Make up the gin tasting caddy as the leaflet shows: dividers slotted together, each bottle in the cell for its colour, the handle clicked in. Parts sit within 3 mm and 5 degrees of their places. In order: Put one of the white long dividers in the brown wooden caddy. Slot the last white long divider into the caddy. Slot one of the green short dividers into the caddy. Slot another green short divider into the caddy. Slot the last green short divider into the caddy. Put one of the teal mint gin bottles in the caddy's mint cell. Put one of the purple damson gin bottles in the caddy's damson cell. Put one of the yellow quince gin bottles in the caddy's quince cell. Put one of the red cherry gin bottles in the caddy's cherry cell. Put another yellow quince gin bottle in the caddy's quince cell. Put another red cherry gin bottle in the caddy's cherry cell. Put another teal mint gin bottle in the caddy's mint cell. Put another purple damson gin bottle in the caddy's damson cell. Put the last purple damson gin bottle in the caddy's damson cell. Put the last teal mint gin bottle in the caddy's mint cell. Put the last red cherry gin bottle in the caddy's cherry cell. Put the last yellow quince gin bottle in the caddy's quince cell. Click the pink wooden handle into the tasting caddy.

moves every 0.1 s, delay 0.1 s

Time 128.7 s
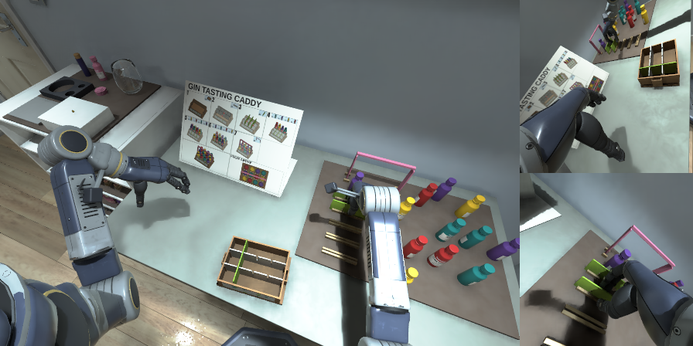C551 R571661345500600500537500593020t515529624i523564625m507564626r490540566l478539559e554630245 L437629334500600500408500461096t515512623i521394624m504394625r487393622l472396602e429624270

Rt500505500i500495500m500494500
Rt500505500i500495500m500494499
Rt500505500i500495500m500494500
Rt500505500i500495500m500494500
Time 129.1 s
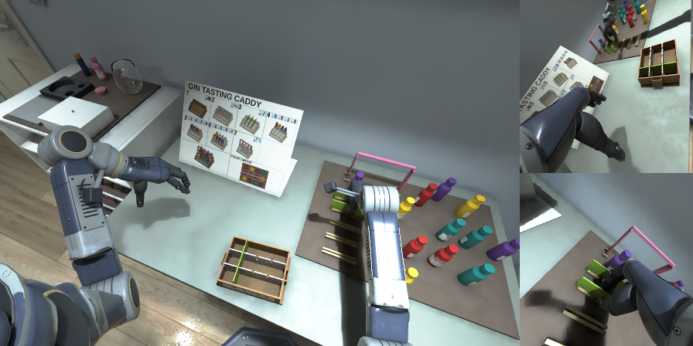C551 R570661345500600500537500593009t515535624i524558625m507558626r490540566l478539559e554630245 L437629334500600500408500461096t515512623i521394624m504394625r487393622l472396602e429624270

Rt500505500i500494500m500495500
Rt500502500i500496500m500499499
Rt500505498i500498499m499497498
R500500499t501509496i499498498m499496497r500500497l501501498
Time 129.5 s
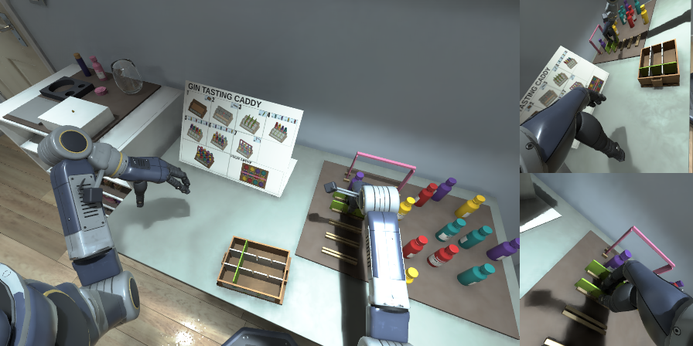C551 R570661345500600500537500593000t515538625i524553626m507553626r490540566l478539559e555630245 L437629334500600500408500461096t515512623i521394624m504394625r487393622l472396602e429624270

Rt501512495i499497497m499494497
Ri499496498r500500497l501501497
Ri499495498r500500497
Rt501510497r500500497l500500498
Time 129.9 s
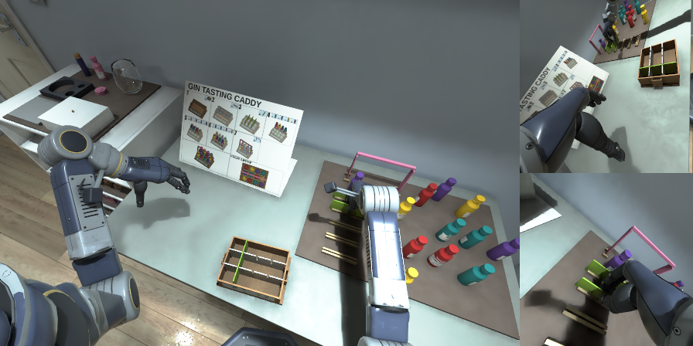C551 R570661345500600500537500593000t515540624i524553625m506553625r490540563l479540557e554630245 L437629334500600500408500461096t515512623i521394624m504394625r487393622l472396602e429624270

R500499499l500500498
R500494499r500500497l500500498
R500487499
R501478499m500494497r500501497l500501498
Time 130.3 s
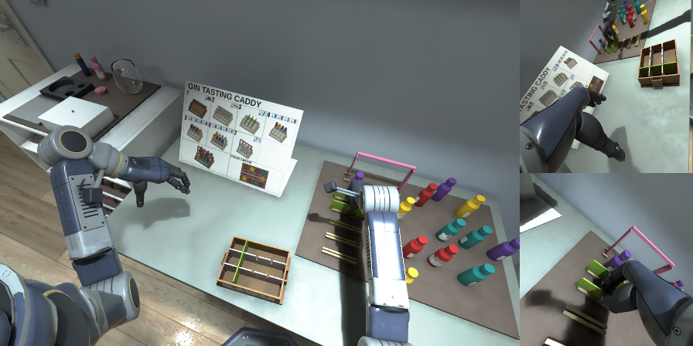C551 R570660345500600500537500593000t515540624i524553625m506553625r490540560l479540554e554630246 L437629334500600500408500461096t515512623i521394624m504394625r487393622l472396602e429624270

R501471499
R501469499
R500470498r500501498l500501498
R493475494500495500500
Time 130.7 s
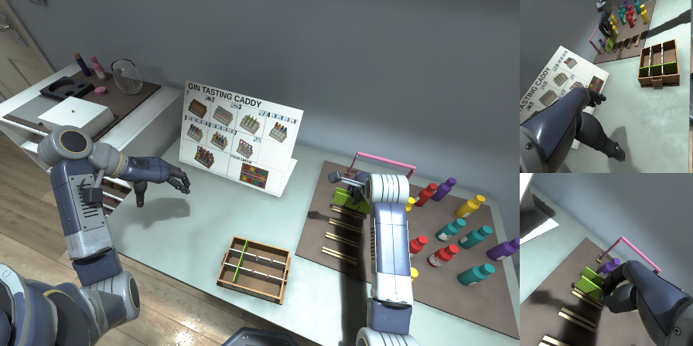C551 R570649345500600500537500593000t515540624i524553625m507553625r490541558l479541553e555630250 L437629334500600500408500461096t515512623i521394624m504394625r487393622l472396602e429624270

R485481490500490500500
R478490486500486501500r499502499
R474497483501483501500
R472500481501482500500
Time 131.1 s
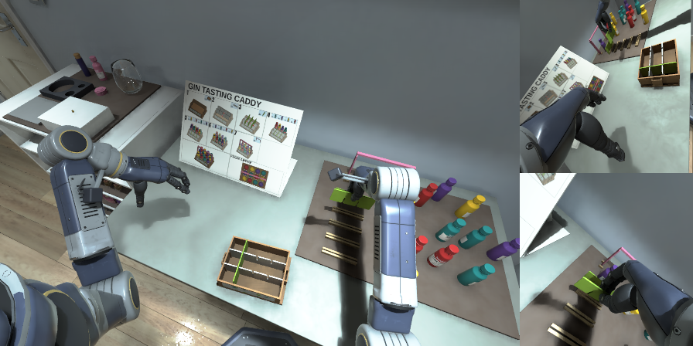C551 R564641342500600500524500597000t515540624i524553625m507553625r490542556l478542551e555630249 L437629334500600500408500461096t515512623i521394624m504394625r487393622l472396602e429624270

R471500481500481500500
R470499482500481501500
R470499482500482501500
R471500482501482501500
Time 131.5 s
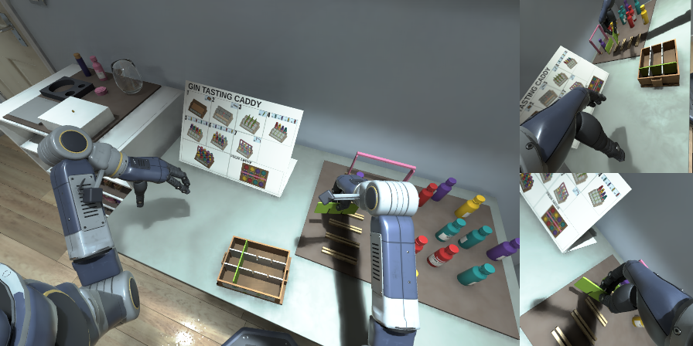C551 R552641334499600501496499600000t515540624i524553625m507553625r490543556l478542551e554631242 L437629334500600500408500461096t515512623i521394624m504394625r487393622l472396602e429624271

R472500482501481501500
R472500482500481501500
R472500482500482500500
R472500481501482500500
